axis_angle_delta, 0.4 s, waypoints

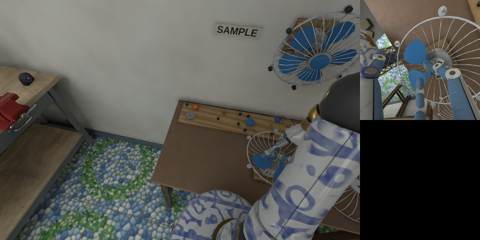R 403 -147 953, -18 22 -96, 45 -85 -27, 71, tips 0 -85 146, 20 11 147, -20 12 146. Base. Camera 14 171 1547, 61 14 -78, 23 -97 0

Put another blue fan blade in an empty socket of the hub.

position: 0.0 -0.2 0.0; rotation: 0.99 -0.08 -0.08 0.1; gripper: 7.1; thumb: 0.0 0.0 0.0; index: 0.0 0.0 0.0; middle: 0.0 0.0 0.0
base: 0.0 -5.7 0.1
